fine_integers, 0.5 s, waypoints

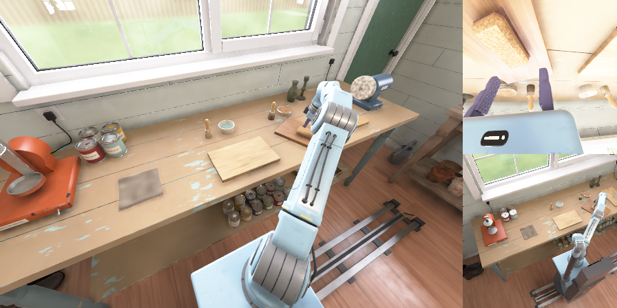R 518 -519 1005, 19 9 -98, -35 93 2, 69. Base. Camera 14 149 1526, 64 -31 -70, -43 -90 0
51753,-51862,100471,-5271,28888,777,6901,0,0,0

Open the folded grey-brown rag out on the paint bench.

52222,-34160,100644,2946,29726,574,6269,0,7,-1
